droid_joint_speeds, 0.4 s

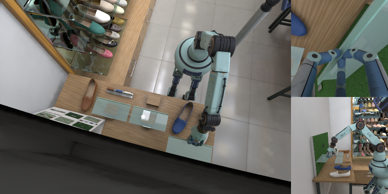R joints -7 29 88 -14 36 17, 625 45 208, 37 -8 -93, 93 0 37, 5, tips 0 -5 144, 8 10 142, -9 10 143. Torso joints 280. Base. Camera 797 -191 1291, -33 -9 -94, -24 97 -1

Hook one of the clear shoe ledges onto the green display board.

[0.00, 0.04, 0.00, -0.07, -0.04, 0.05, 1.00, 0.000, 0.000, 0.000, 0.000, 0.000, 0.000, 0.000, 0.000, 0.000, 0.000, 0.000, 0.000, 0.000]
